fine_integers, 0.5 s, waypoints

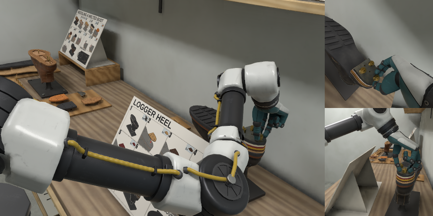R 472 -635 238, -1 -1 -100, 82 -57 0, 20, tips 15 29 124, 23 64 125, 6 64 125, -10 42 58, -22 41 53. Base. Camera -270 -427 658, 89 9 -44, 12 -99 4
47235,-63549,23795,27794,14620,-173,2005,1511,2893,12422,2342,6370,12470,609,6428,12522,-1007,4156,5796,-2232,4069,5284,0,0,0

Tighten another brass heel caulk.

47285,-63654,23877,19991,24262,-93,2006,1538,2914,12423,2341,6454,12570,608,6467,12521,-1003,4091,6378,-2169,3966,5764,-3,5,-2
